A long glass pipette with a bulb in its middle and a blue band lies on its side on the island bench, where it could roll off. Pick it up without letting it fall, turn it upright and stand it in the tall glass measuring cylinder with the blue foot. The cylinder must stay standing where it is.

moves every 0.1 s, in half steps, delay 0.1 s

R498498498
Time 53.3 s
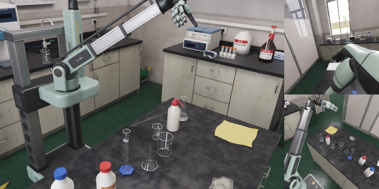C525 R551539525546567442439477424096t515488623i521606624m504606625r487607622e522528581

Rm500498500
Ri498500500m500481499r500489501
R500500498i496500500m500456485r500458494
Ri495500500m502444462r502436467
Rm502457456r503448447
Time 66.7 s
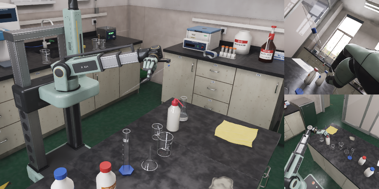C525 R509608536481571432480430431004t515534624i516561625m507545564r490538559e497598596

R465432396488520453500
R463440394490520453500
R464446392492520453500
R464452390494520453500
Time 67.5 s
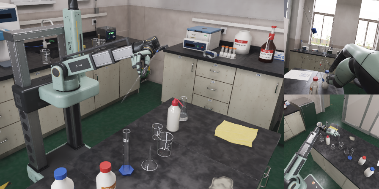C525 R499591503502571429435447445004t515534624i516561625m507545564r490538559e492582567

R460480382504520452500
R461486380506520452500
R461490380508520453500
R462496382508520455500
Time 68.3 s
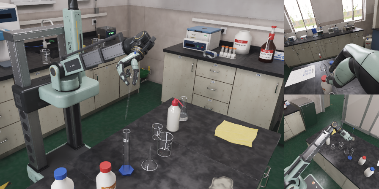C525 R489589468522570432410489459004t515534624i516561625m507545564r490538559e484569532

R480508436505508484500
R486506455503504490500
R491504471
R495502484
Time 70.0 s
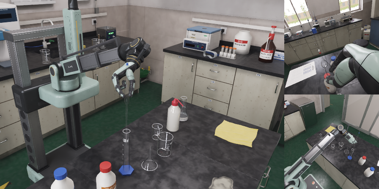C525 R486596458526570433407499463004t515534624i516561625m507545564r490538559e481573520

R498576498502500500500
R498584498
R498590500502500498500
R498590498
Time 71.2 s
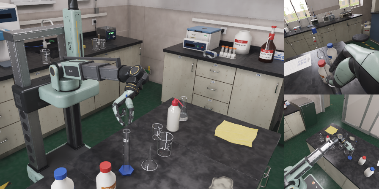C525 R486627457527570434407500463004t515534624i516561625m507545564r490538559e480599520

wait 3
R500502498t500503499i500497499
Rt499500500i499500500
Rt500499500i500501500
hold
Rt500499500i500501500
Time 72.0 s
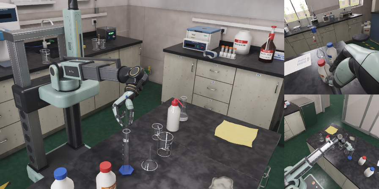C525 R486628457527570434407500462006t515533624i515562625m507545564r490538559e479600520

Rt500499500i500501500
Rt500494500i500505500
Rt500491500i500508500m500499505r500501504
Rm500500504r500501505
Rm500500506
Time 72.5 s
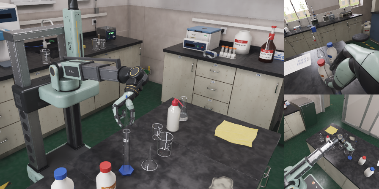C525 R486628457527570434407500463015t515526624i516568625m507544567r490539560e479600520

Rm499500505r500501504
Rm499499505
R500496502
R498492504i499500500m500500502
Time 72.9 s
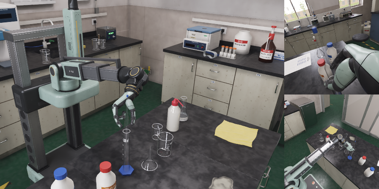C525 R486628457527570434407500463019t515523624i516571625m506544572r490540565e479600520

R495482512
R490468523r500500501
R485452537
R479434550
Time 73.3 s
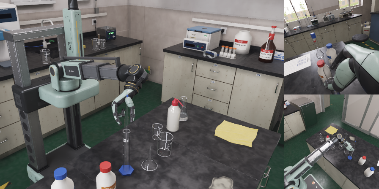C525 R485626459527570434407500463019t515523624i515571625m506544574r490540566e479598522

R477420560
R474410568
R472408570
R472412568
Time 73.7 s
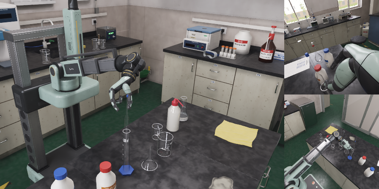C525 R481613468527570434407500462019t515523624i515571625m506544574r490540566e475589529

R477424558
R482442545
R488462527
R493480513
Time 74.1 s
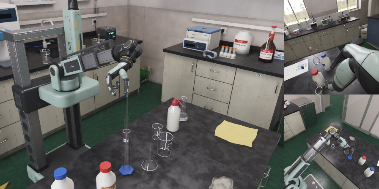C525 R478602477527570434407500462019t515523624i515571625m506544574r490540566e472579538

R497490506
hold
hold
hold
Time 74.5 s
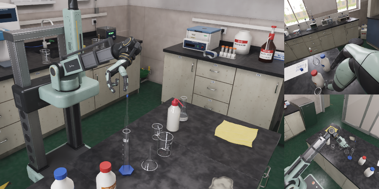C525 R477600479527570434407500462019t515523624i515571625m506544574r490540566e471577540

hold
hold
hold
hold
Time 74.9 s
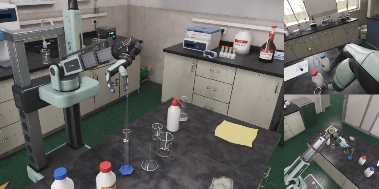C525 R477600479527570434407500462019t515523624i515571625m506544574r490540566e471577540

hold
hold
hold
hold
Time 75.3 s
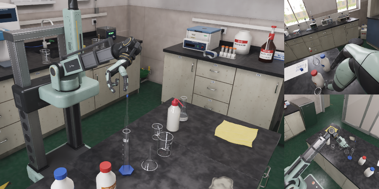C525 R477600479527570434407500463019t515523624i515571625m506544574r490540566e471577540

done
